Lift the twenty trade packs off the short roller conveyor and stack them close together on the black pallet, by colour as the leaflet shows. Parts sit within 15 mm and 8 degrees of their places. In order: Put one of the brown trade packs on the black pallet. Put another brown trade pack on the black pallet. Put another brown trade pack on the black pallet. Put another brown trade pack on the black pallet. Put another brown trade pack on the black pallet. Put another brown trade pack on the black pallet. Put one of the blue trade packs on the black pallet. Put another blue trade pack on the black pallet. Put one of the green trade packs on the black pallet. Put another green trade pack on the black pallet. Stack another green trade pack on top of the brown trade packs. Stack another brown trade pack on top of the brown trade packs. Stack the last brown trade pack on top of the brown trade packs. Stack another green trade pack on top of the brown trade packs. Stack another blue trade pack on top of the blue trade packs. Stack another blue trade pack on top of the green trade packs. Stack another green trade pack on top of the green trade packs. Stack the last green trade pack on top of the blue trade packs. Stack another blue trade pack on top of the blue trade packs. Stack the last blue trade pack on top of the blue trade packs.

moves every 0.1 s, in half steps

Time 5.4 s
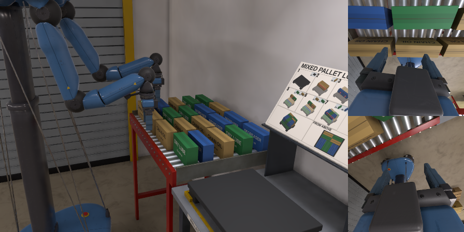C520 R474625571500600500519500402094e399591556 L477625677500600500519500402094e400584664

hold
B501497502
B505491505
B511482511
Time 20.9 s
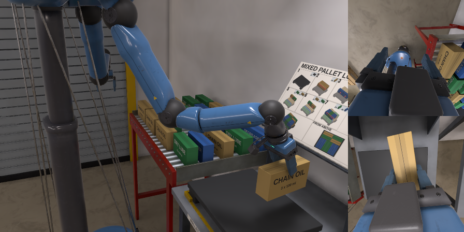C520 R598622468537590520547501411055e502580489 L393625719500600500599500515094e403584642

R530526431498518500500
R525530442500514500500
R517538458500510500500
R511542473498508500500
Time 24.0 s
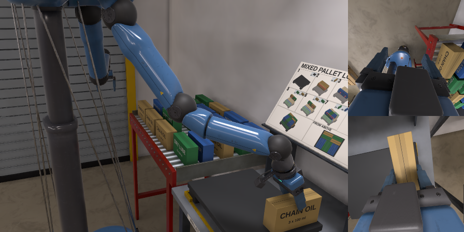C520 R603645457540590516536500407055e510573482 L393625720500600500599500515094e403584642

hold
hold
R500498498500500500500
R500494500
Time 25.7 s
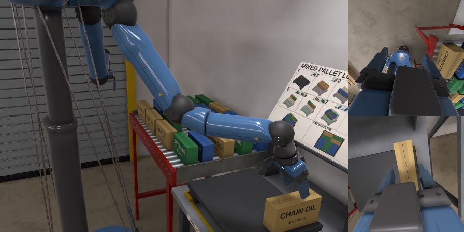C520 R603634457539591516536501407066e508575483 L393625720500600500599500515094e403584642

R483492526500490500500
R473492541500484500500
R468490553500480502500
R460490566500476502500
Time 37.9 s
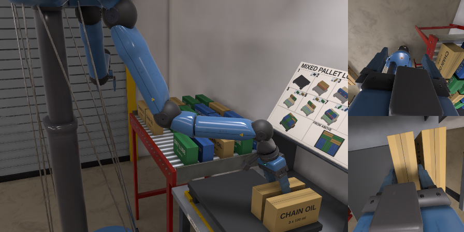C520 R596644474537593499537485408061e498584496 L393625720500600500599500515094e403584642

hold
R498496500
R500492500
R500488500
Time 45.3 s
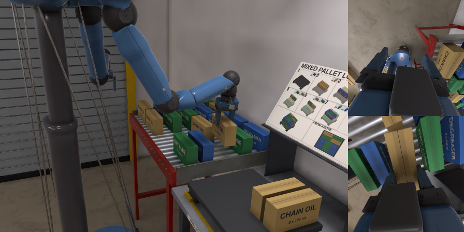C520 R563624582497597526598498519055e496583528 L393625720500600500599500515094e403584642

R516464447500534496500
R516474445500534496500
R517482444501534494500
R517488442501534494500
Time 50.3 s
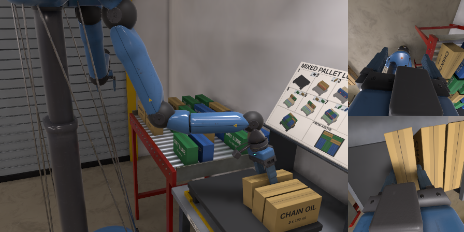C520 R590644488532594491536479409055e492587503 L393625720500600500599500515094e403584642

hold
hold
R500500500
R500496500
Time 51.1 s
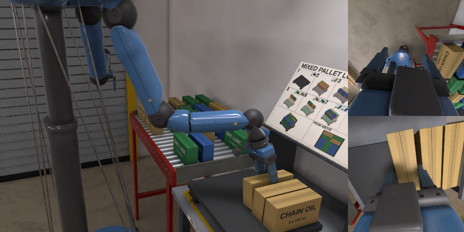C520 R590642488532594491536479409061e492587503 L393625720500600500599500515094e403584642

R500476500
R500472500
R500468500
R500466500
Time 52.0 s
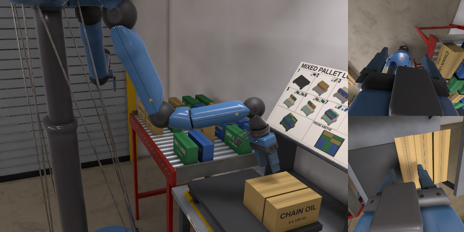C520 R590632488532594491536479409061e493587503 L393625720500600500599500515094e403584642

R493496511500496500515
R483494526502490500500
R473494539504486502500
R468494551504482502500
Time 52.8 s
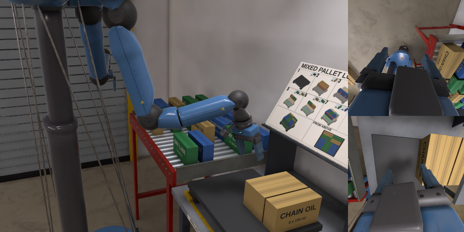C520 R577629508530595503559484421076e481591507 L393625720500600500599500515094e403584642

R442494584506470503500
R442494584506470503500
R444494584506472505500
R446494584506472505500
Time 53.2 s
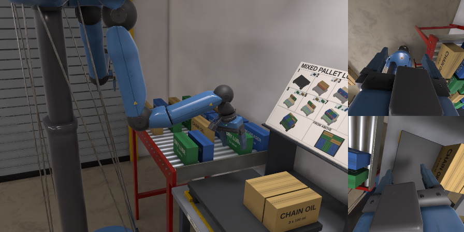C520 R563628527526596513576488436076e472593509 L393625720500600500599500515094e403584642

R446494584506472505500
R446496584506472505500
R446494584504472502500
R444494584504474502500
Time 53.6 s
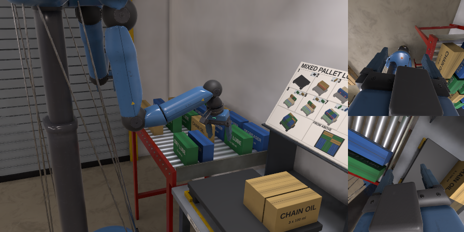C520 R553627543521596520587491451076e466593509 L393625720500600500599500515094e403584642

R442496584506476505500
R442498584506476505500
R444498584504476502500
R446498586504476502500
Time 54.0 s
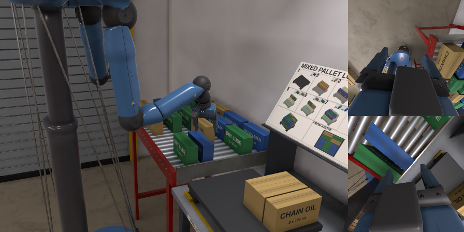C520 R538626564514596526595494470076e464593510 L393625720500600500599500515094e403584642

R448498587504478504500
R448498585504478504500
R446500584504478502500
R444500584506480503500
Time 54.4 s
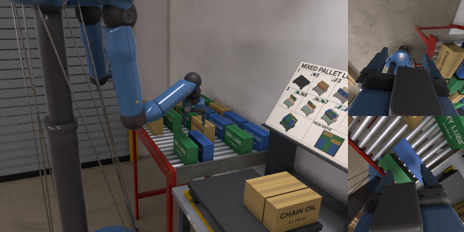C520 R526626583507595529599497487076e466593513 L393625720500600500599500515094e403584642

R446500584506482503500
R448500585504482502500
R448500585504484502500
R448502585504484502500
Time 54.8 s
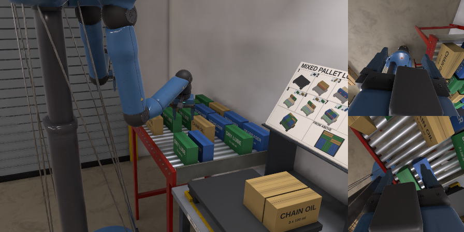C520 R514626601501595532600498500076e468592519 L393625719500600500599500515094e403584642

R448504585504484502500
R450504587506486501500
R450506587506488501500
R450506585506488501500
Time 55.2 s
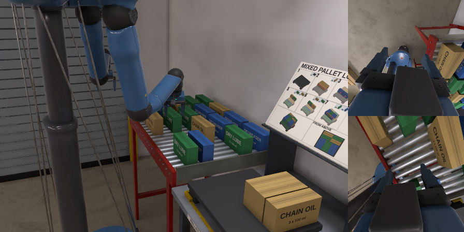C520 R502627620497594535599499512076e469590529 L393625720500600500599500515094e403584642

R448506585504488502500
R448506585504488502500
R450504585506486501500
R450504585506486501500
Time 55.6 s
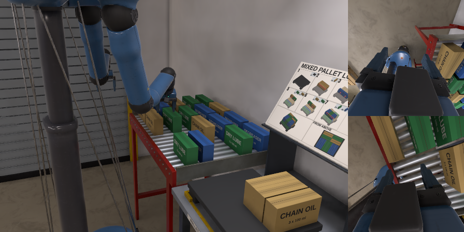C520 R490629638493593537598499522076e470586541 L393625720500600500599500515094e403584642

R448504587504488502500
R450504585504488502500
R453504579504488500500
R458510570504490500500
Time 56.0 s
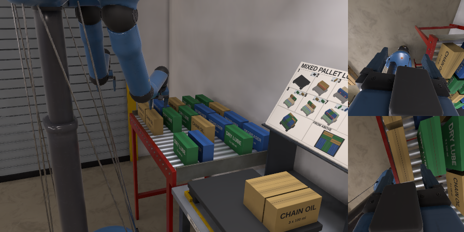C520 R478630656488592538595500531076e469579556 L393625720500600500599500515094e403584642

R468524555504492500500
R480536536504494500500
R492544517
R500546504
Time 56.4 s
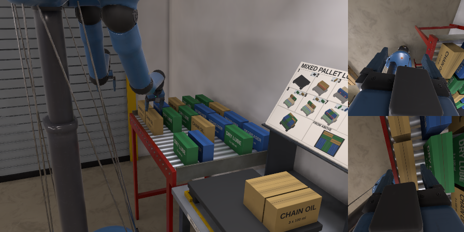C520 R473638665486591539593499536076e468573564 L393625720500600500599500515094e403584642

R502540500
R502534500
R502524498
R500516498
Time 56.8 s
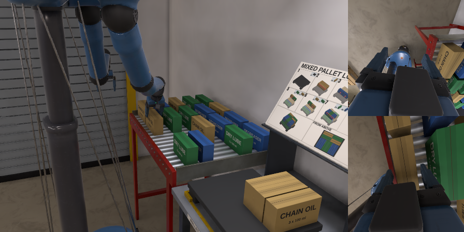C520 R473646665486591540594499535076e469571566 L393625720500600500599500515094e403584642

R500508498
R500502500
hold
R500498500500500500460
R500498500500500500460
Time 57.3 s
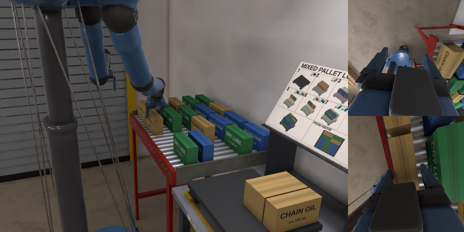C520 R473647665486591540594499535076e469571566 L393625720500600500599500515094e403584642

R500500500500500500460
hold
hold
R500498498500500500460
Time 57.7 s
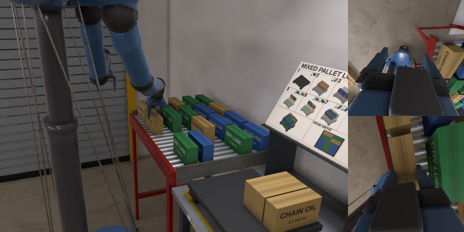C520 R473647665486591540594499535055e469571566 L393625720500600500599500515094e403584642

R500498498500500500490
R500498500500500500490
R500498500500500500490
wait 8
R500488500
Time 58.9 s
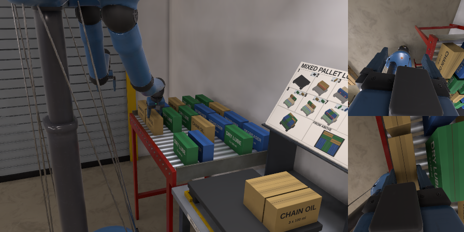C520 R473647665486591540594499535055e469571566 L393625720500600500599500515094e403584642

R500480498
R500468498
R503456494500502500500
R505446489
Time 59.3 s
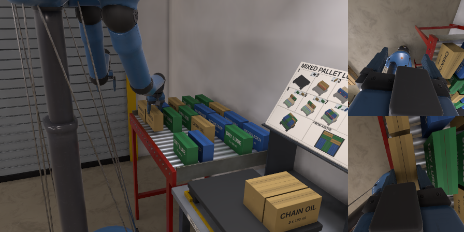C520 R474639664486591539594499534055e468573563 L393625720500600500599500515094e403584642

R510438483500504500500
R519434474500508500500
R528430463502512500500
R538436448502516500500
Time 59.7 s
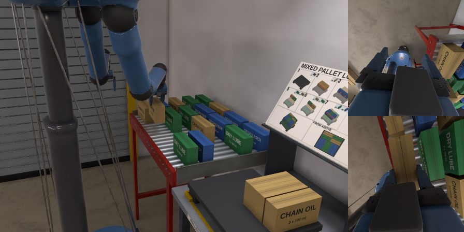C520 R479625657489591541596499528055e469578557 L393625720500600500599500515094e403584642

R547444437500520500500
R552456429500522498500
R557466424500524498500
R559478422500524498500
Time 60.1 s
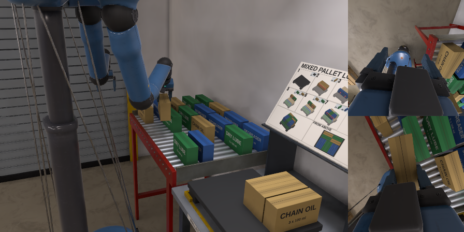C520 R491616642497591542599498511055e470584545 L393625720500600500599500515094e403584642

R559484420500524498500
R560488418500524498500
R560492418498526498500
R560494418498526498500
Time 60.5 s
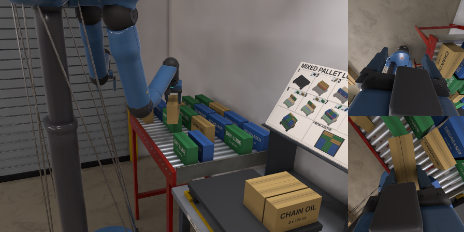C520 R504614624506591542600497492055e470589533 L393625720500600500599500515094e403584642

R560494418500526498500
R560496418500526498500
R560498416498526496500
R560498416498526496500
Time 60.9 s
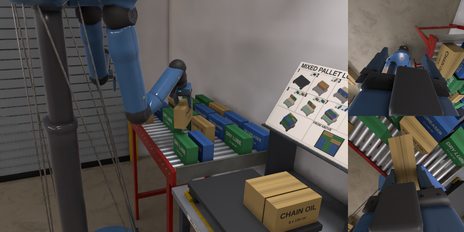C520 R517613606516591539596495473055e468592523 L393625720500600500599500515094e403584642

R560500416498526496500
R560502416498526496500
R560504418498526496500
R560504418496526496500
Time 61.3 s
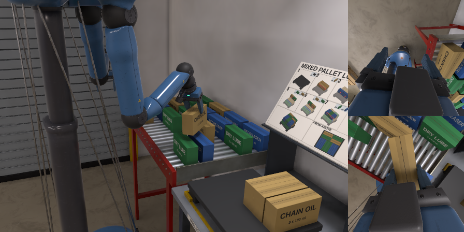C520 R531614588526590534589492454055e466593515 L393625720500600500599500515094e403584642

R560504416496526496500
R558504416496526496500
R556504416496528496500
R558504416496528496500
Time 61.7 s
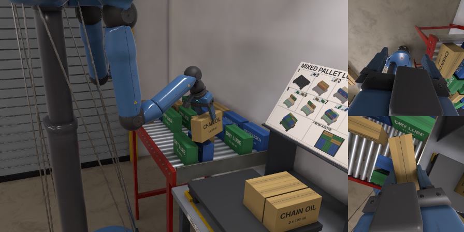C520 R544615570535590526577488437055e464593511 L393625720500600500599500515094e403584642

R558506418496526496500
R560506418496526496500
R560506416496526498500
R560508416496526498500
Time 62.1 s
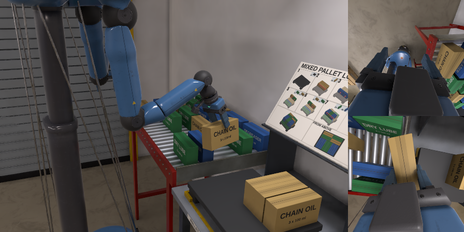C520 R557617552540590517563485424055e466593510 L393625720500600500599500515094e403584642

R558510416496526496500
R556510416494526495500
R556512416494526497500
R552516419496522498500
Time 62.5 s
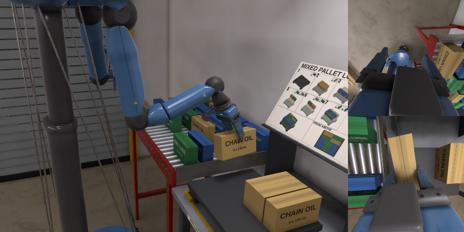C520 R570620534545589505547482414055e470593510 L393625720500600500599500515094e403584642

R547518423496520498500
R541522426496516500500
R536522432498512498500
R529528439498508498500
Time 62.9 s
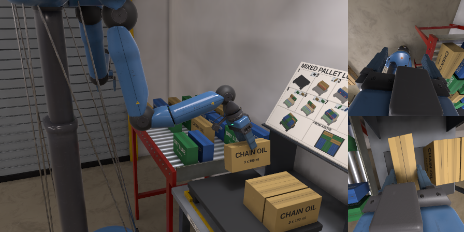C520 R579626518546589499537480409055e474592509 L393625720500600500599500515094e403584642

R524532446498504500500
R519534454
R517532458
R512530463
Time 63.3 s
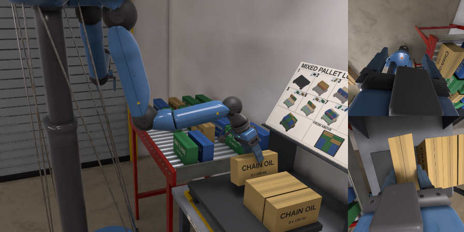C520 R584634508546589498536480409055e477592508 L393625719500600500599500515094e403584642

R509528471
R506528479
R504526484
R503522490
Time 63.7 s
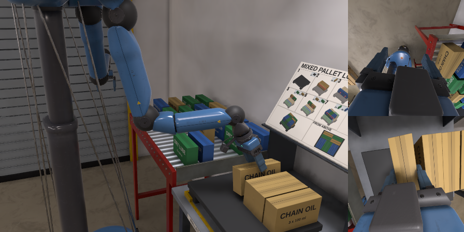C520 R585641504546589498536480409055e478591507 L393625719500600500599500515094e403584642

R501518494
R498512496
R498508498
hold
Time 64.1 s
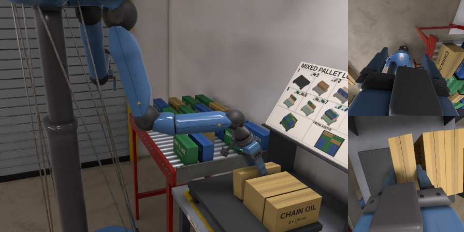C520 R585643503546589498536480409055e478591506 L393625720500600500599500515094e403584642

R498500500
hold
hold
R500502500500500500514
R500502500500500500506
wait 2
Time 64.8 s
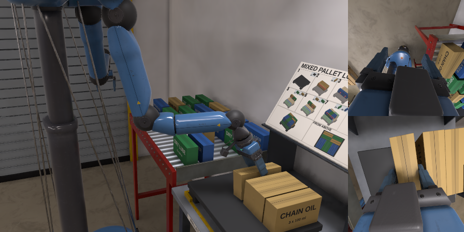C520 R585644503546589498536480409069e478591506 L393625720500600500599500515094e403584642

hold
hold
hold
hold
R500498500
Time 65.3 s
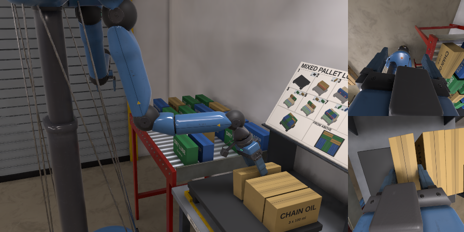C520 R585644503546589498536479409061e478591506 L393625720500600500599500515094e403584642

R500492500
R500486500
R500482500
R500478500
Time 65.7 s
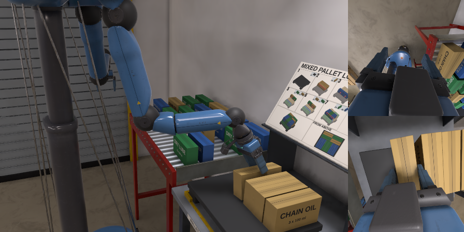C520 R585641503546589498536479409061e478591506 L393625719500600500599500515094e403584642

R500474500
R498472500
R500468500
R500468500
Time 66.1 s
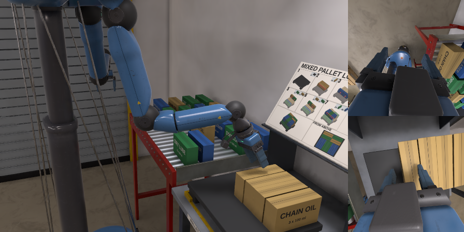C520 R585635503546589498536479409061e479591506 L393625720500600500599500515094e403584642

R500472500
R500482500
hold
hold
hold
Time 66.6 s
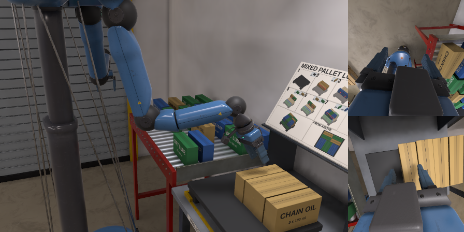C520 R585631503546589498536479409061e479591506 L393625720500600500599500515094e403584642

hold
hold
R500500498
hold
R500500500
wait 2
R498486504500500500515
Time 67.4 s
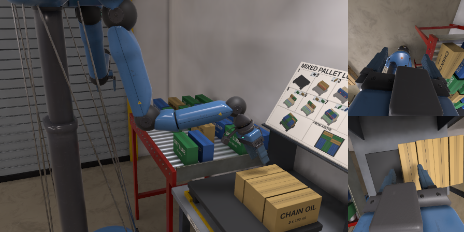C520 R585631503546589498536479409061e479591506 L393625720500600500599500515094e403584642

R497472512500498500500
R491466527500490500500
R487466545500484500500
R480468566502478500500
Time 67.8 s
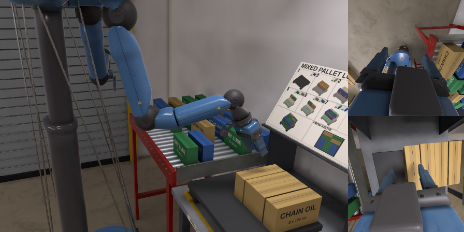C520 R583624509546589501542479412072e479591507 L393625719500600500599500515094e403584642

R477470582502474502500
R473476592500470502500
R471482595502468500500
R471488595502468500500
